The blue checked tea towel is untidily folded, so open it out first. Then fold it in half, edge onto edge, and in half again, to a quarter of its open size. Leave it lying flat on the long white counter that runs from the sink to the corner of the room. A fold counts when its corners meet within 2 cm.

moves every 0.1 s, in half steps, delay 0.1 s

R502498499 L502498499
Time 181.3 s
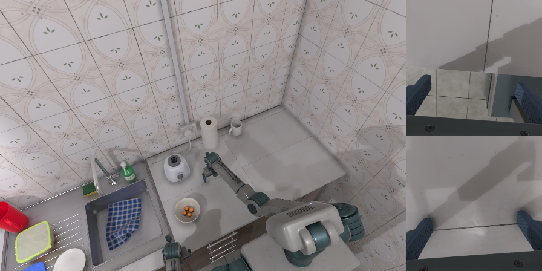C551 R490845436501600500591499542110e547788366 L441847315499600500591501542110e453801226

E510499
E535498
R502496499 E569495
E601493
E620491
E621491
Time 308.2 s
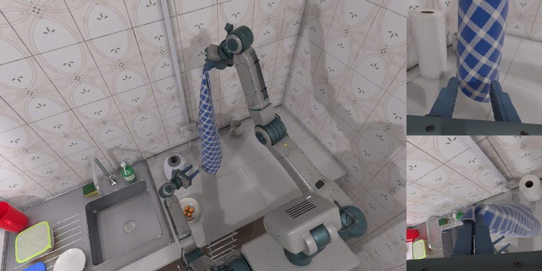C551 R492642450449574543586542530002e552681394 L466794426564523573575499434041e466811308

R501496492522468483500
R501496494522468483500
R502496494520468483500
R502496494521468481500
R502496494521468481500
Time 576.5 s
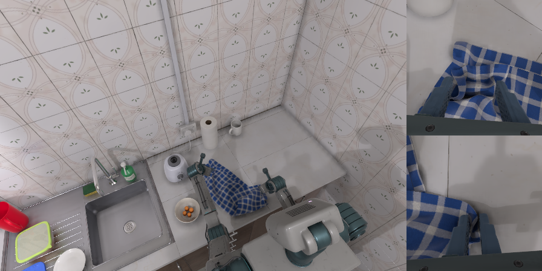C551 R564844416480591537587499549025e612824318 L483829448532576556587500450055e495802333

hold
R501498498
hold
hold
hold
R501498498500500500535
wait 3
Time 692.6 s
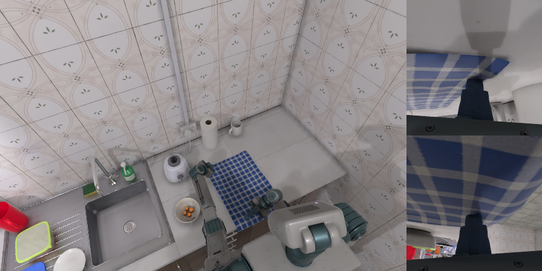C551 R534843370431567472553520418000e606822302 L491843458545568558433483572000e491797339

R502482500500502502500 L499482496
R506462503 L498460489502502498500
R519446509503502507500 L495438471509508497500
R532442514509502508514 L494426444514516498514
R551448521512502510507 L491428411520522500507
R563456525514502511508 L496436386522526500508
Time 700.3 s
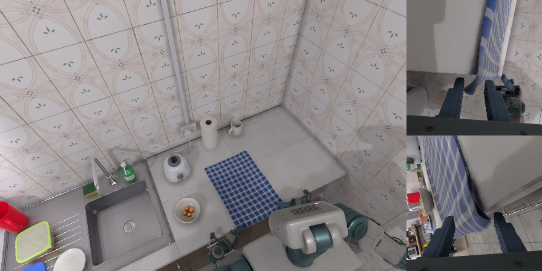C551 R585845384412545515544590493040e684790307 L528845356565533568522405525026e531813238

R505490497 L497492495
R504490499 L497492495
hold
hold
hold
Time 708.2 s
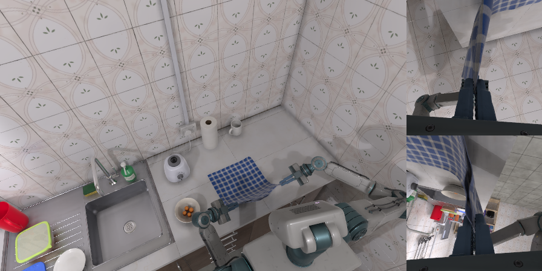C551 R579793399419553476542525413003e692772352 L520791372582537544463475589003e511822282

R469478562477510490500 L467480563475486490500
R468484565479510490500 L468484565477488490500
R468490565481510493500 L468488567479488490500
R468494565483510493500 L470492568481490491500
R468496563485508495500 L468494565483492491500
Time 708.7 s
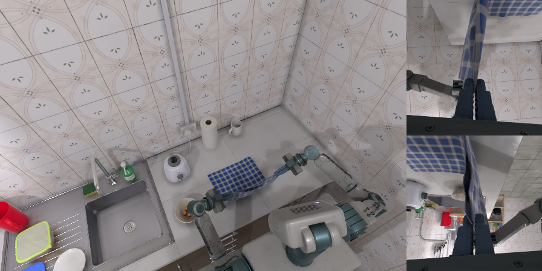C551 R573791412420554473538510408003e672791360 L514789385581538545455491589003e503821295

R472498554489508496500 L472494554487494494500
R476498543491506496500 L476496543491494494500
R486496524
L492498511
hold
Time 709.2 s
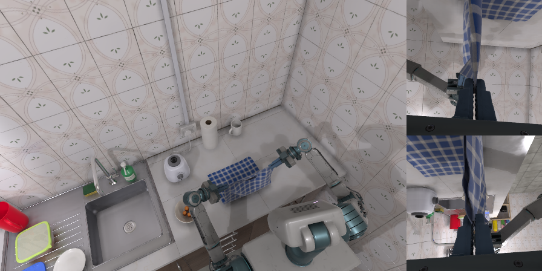C551 R569791420421554473535503406003e660797366 L510788393581538545452499588003e498819301

hold
R498498498
hold
hold
hold
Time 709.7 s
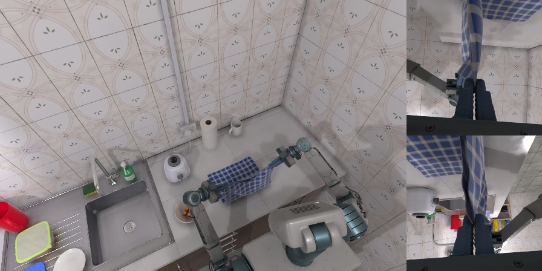C551 R569791421421554473534503406003e660797366 L509789394581538545452499587003e498819301

hold
hold
hold
hold
hold
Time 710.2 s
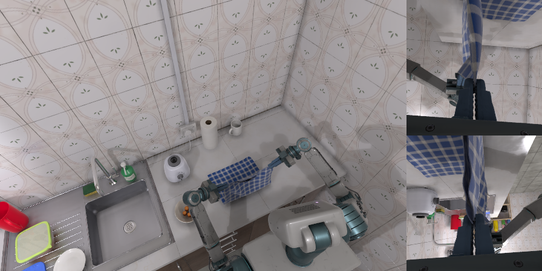C551 R569791420421554473534503406003e660797366 L509788393581538545452499587003e498819301

hold
hold
hold
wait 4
R497500506 L497498504498500500500
R493502517498502500500 L494502511496500499500
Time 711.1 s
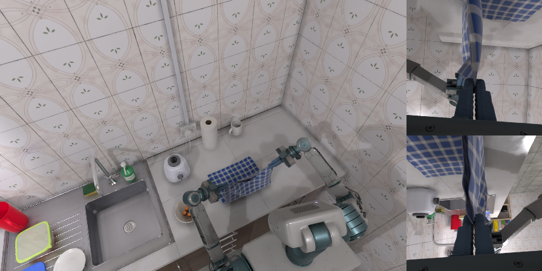C551 R569791421421554473534503406003e660797366 L509788394581538545452499587003e498819301

R487508530496504499500 L488508522494498499500
R482512542494506497500 L484516532492496499500
R479514547492506497500 L479522539492496499500
R479518549 L478522543492496499500
R479522549494504497500 L476524546494494501500
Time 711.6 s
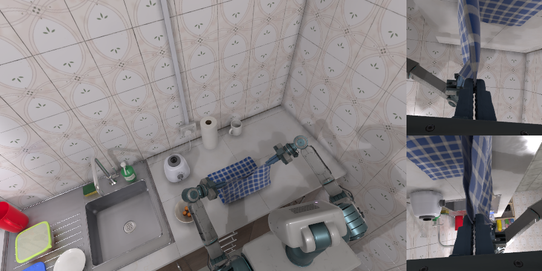C551 R566794429421554473532499405003e651800370 L506792401580539545450504587003e495817305

R481526549496504497500 L476526546494494501500
R479528547494504499500 L478528547494494501500
R479530547496504499500 L479530547494494499500
R480534543496504499500 L480534545494494499500
R481536539496504497500 L481536541494494501500
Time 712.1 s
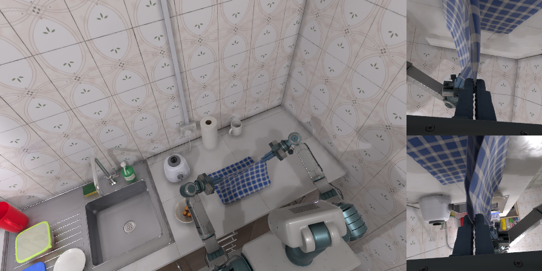C551 R562800438420554473530496405003e640802374 L503798409579541546447507585003e492815310

R481540537496504497500 L479540539496494501500
R482542535496504497500 L481544537496494501500
R482546535498504498500 L482546535496494501500
R484546536496506497500 L482546535496494501500
R482546535 L482546535494494501500
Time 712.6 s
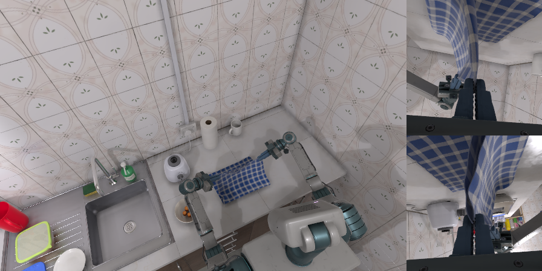C551 R559809446420554473527493404003e632803377 L499806417577543547444510583003e490814313

R484546536496506499500 L482546535
R482548533496506499500 L482546535496494501500
R482546533496506497500 L482544533496494501500
R484546534497506495500 L482546533496492501500
R484546534497506495500 L482548531496492501500
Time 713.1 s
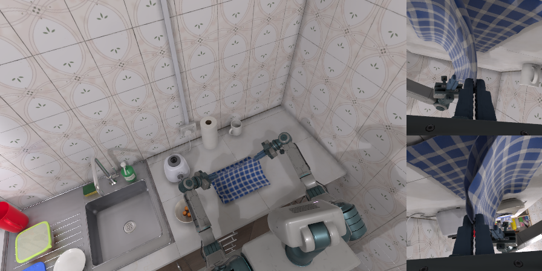C551 R555818453420554475524490403003e625802380 L496816425575545548441512580003e488812316

R484546534497508495500 L482550531496492501500
R484546532 L482550533496492501500
R482546531496508497500 L482550531496492501500
R484544532496508497500 L483548529496492501500
R485540526496508497500 L485540526496492499500
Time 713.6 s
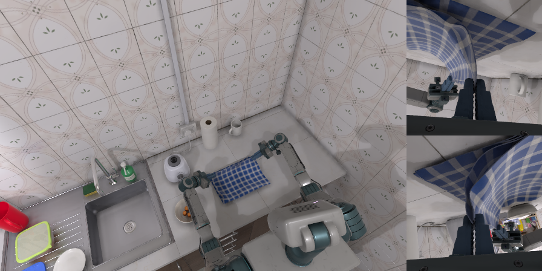C551 R552829460420555477519487403003e619800383 L492827432572547551437515576003e486810319

R488532520498508498500 L488530522496492499500
R492520511
L497508506
hold
hold
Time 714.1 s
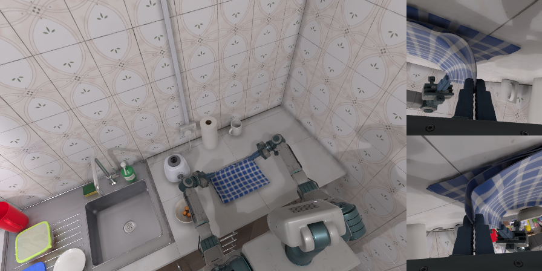C551 R551832463420556479516486402003e616800385 L491830434571548552435516574003e486809321

R500496498
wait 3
L499496496
R502494498
L499496496
hold
hold
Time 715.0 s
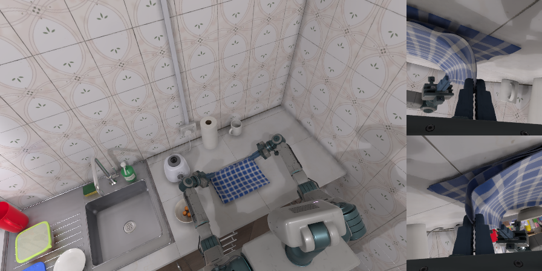C551 R551832463420556479516486402003e616800385 L491830434571547552435516574003e486809321

hold
R501486492500498500500 L502484490500502500500
R504472487 L505472485502504500500
R508452477502496500500 L509452473504506501500
R514438468504494503500 L513440464504506501500
R517426460504494503500 L516428456506508501500
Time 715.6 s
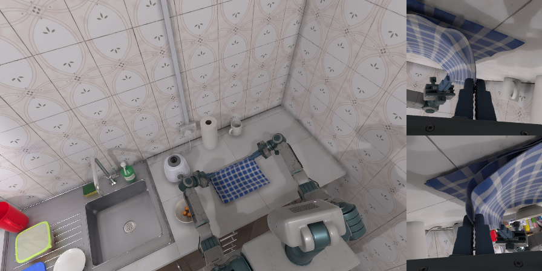C551 R552828461420556478517487402003e619800383 L492826432572547551436515576003e486810319

R518422456504492503500 L519424453506508499500
R520420455503494505500 L519424451506508499500
R521422453503494505500 L521426451507508497500
R521422451503494505500 L519424451506508499500
R519424449506494503500 L521424451506508499500
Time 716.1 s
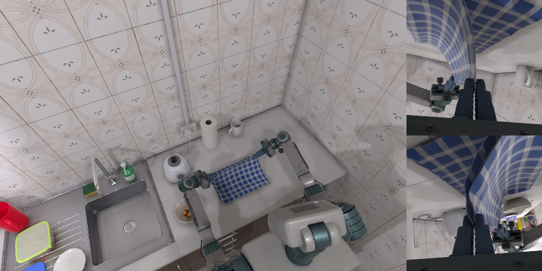C551 R556813452420555476522490403003e627802380 L496811423575545549441512580003e489813315

R519424449506494503500 L521426449504508499500
R522426447506494501500 L523428449504508499500
R522428445504492503500 L524430447504508499500
R522432443504492501500 L526434444506506499500
R523436441504494503500 L525436439506506499500
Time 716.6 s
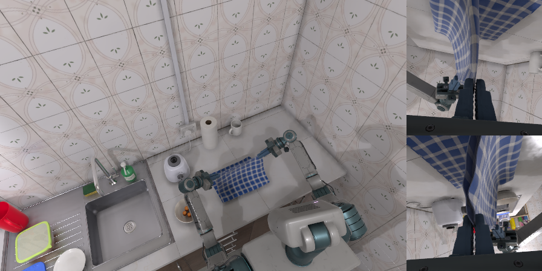C551 R560799443420555475526494404003e637801377 L501797413577543547444509583003e491814313

R523440441504496501500 L526440435504506499500
R522450445 L521448439504506499500
R517462452502498500500 L517462448
R508480475 L507482471
R499498496 L499500496
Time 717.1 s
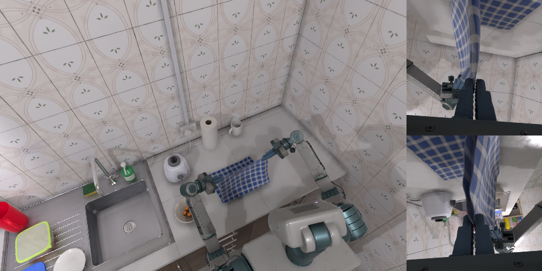C551 R564791434420555475527496404003e646799374 L505789404578542546447507584003e494816309

R489516518 L491518517498500500500
R482530531 L484530532498498500500
R481538539498502500500 L479536537498496502500
R481542539 L477538537498496502500
R481542539 L479542537498496502500
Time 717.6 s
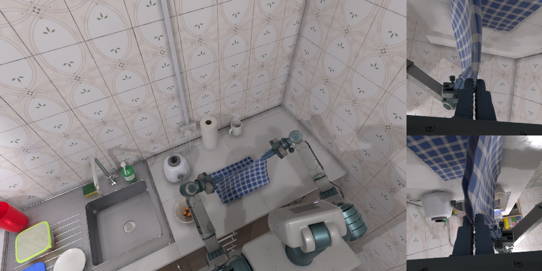C551 R562795438420554474528495404003e640801376 L503793408578542546446508584003e492815311

R481544539498502500500 L481544537498496502500
R481546539 L481546537496496499500
R481546539498504498500 L479546537496494499500
R481546537498504498500 L479548539
R482548535498504498500 L481548539498494502500
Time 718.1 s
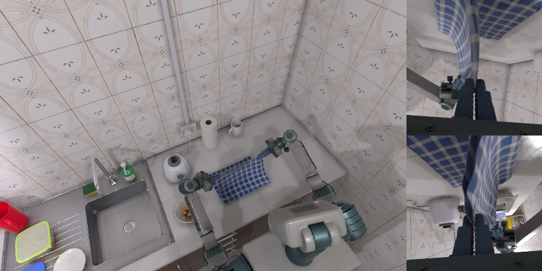C551 R558804446420554474526493404003e632802378 L499802416577543547444510582003e490814313

R482548535498504500500 L481548537498494502500
R482550535498504500500 L482546535498494502500
R484550536498506498500 L482546533496494499500
R484548536 L482546533496494499500
R484548536497506495500 L482548533496494501500
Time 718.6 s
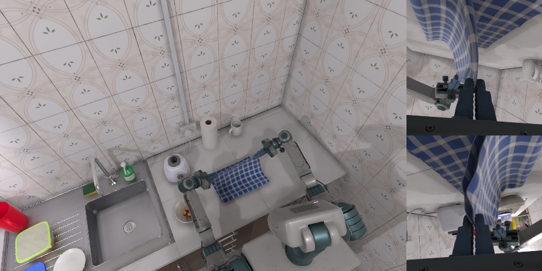C551 R555815454419554476523491403003e625801381 L495813424575544549441512580003e488812316

R484548536 L480548535496494501500
R484548536496506497500 L481550537496494501500
R484548536496506497500 L481552537496494501500
R484550536497506495500 L482552535496494501500
R484548534497506495500 L482550533496494501500
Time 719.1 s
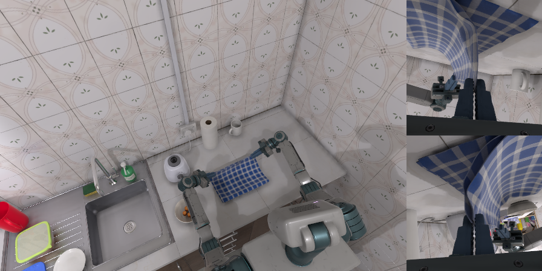C551 R552824461420555477520489403003e618799385 L492822431573546550439514578003e486810320

R485542528496506497500 L485542528496492501500
R488532520496508497500 L488534522496492499500
R494520513 L492520513
R497508506
hold
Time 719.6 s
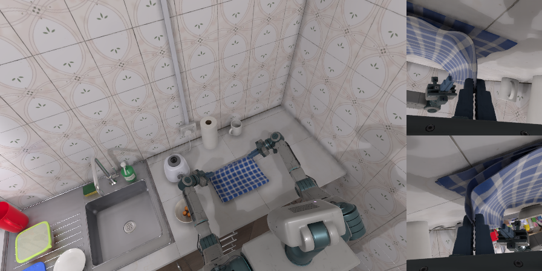C551 R549832466420556479516486402003e613797388 L490830436571547552435516575003e484808323

hold
hold
hold
R498500500 L498500500
R500502502 L497504504
R497508504 L496510509498498502500
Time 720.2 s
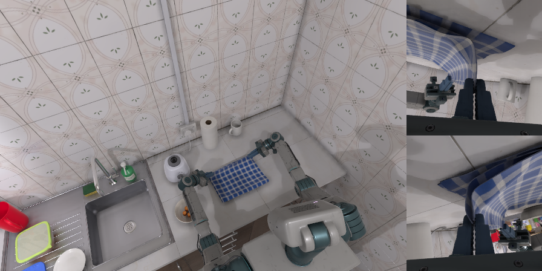C551 R549833467420556479516486402003e613796388 L490830437571547552435516575003e484808323

R497512508 L494516513
R497514508498502500500 L491520515496496501500
R496516509 L491520515
R497516508 L491520515496496501500
R495518507 L492522513
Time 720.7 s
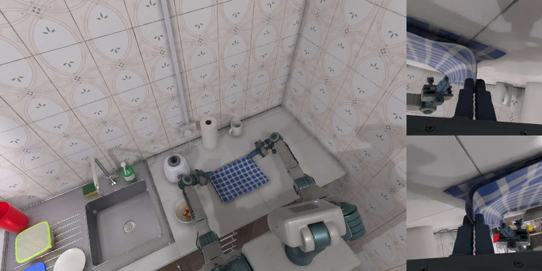C551 R548836468420556479515485402003e611795390 L488834440570549552434517573003e483806326

R497518508 L492522513496494501500
R499518508 L494522511
R499514506 L494518509
R500512502 L495514507498496500500
R500506500
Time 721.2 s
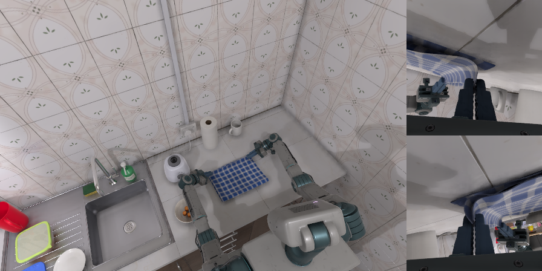C551 R548840470420556479515485402003e609792393 L487839442569550553432519571003e482804328

hold
hold
R500498498
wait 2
L499498496
R501498496 L501498492
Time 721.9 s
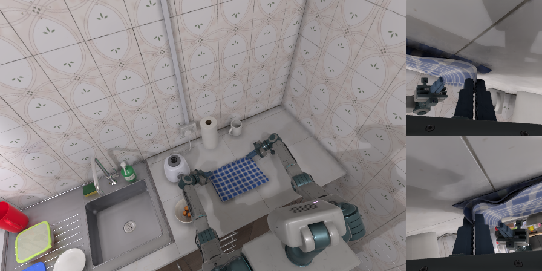C551 R548840470420556479515485402003e609792393 L487839443568550553432519570003e482804328

L502498490
R501498494500500500515 L502498490500500502514
R500498498500500500506 L499496494500500502506
R500498502500500500511 L496496497500500500511
R499496506 L494496501
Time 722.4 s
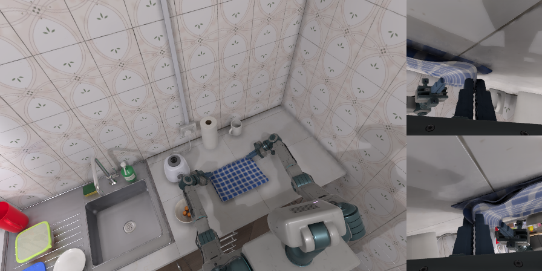C551 R548840470420555479515485402003e609792393 L487839442568550553431518570009e483805327

R497496506500500500517 L491496505500500500512
R497492506 L493494505
R497494504500500500509 L493494505500500500504
R499492504 L493492503
R499492504 L495492503
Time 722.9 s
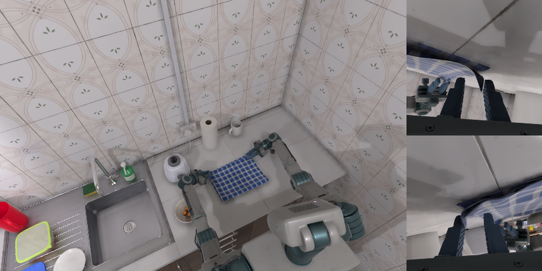C551 R548840472420555479515485402024e608790395 L486839443568550553431519570025e481804328

R497490504 L496490501
R498490500
hold
L500494498
hold
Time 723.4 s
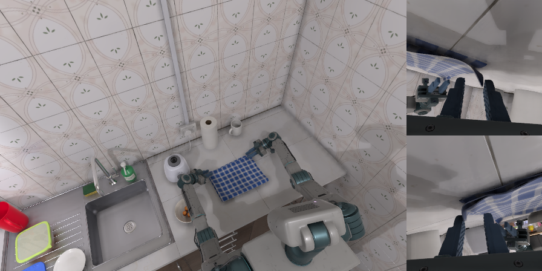C551 R547839472420555479515485402024e607790395 L485838443568550553431519570025e481803329

R500496498
hold
hold
R498488500 L498490498
R498480502 L498480500
R499468506 L500468500
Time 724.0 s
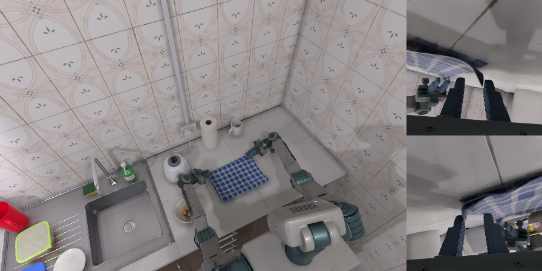C551 R547838473420555479515485402024e607789396 L486837443568550553431519570025e481803329

R501460506 L500458500
R505452507 L500452498
R511450508 L499450494
R515450505502500498500 L496450489501502504500
R520450502505500497500 L495454485501502506500
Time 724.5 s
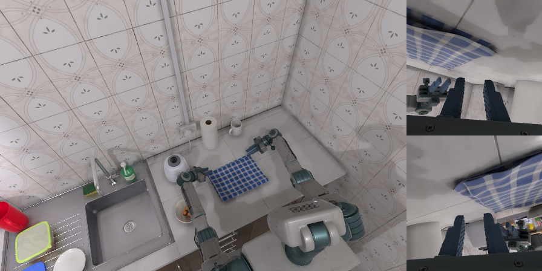C551 R549831475420556479515485402024e609788397 L485829443568551553431519570025e481803329

R523454498507498495500 L493454481503504509500
R527456497509498494500 L492456476502504511500
R533458498509498494500 L489458472502506511500
R535460496509498494500 L487462469502506511500
R534466494509498495500 L487470469501504508500
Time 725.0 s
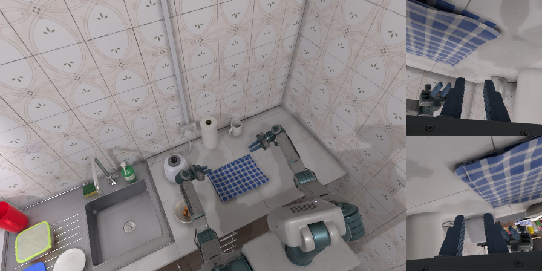C551 R553823475422559481516489402024e614790395 L484822440566554552432514572025e481805327

R528474493 L490476474501504506500
R519482495 L493484481
hold
hold
hold
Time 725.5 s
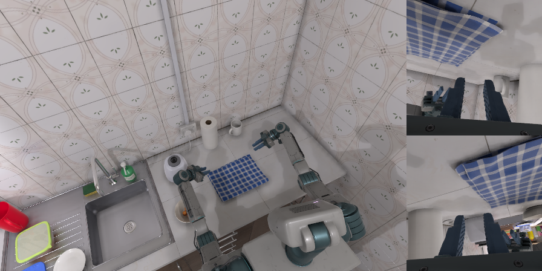C551 R558820475423561482516492402024e617790394 L483819436565556551433511574025e481806325

hold
R499496496500500498540
R499496496500500498540
R499498496500500500540
R499498496500500500540
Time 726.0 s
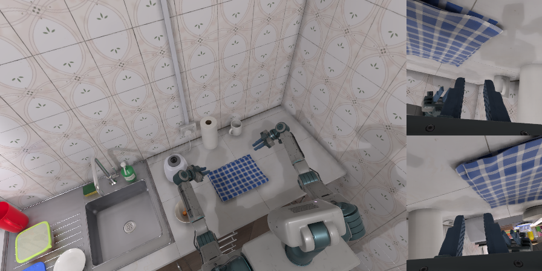C551 R558820475423562482516492402024e617790394 L483819436565556551433511574025e481806325

R498498498500500500540
R500496498500500500534
hold
hold
hold
